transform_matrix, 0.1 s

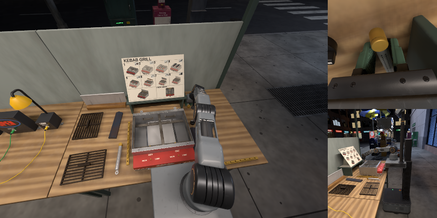R 694 -155 21, 18 20 -96, 1 98 20, 31. Base. Head -8 50. Camera 16 155 802, 64 -9 -77, -14 -99 0
matrix: -0.984 0.013 0.179 0.694 0.048 0.979 0.196 -0.155 -0.172 0.201 -0.964 0.021; gripper: 0.031
base: 0.000 0.000 0.000
head: -0.142 0.873

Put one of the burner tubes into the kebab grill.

matrix: -0.983 0.007 0.182 0.696 0.044 0.980 0.196 -0.156 -0.177 0.201 -0.964 0.020
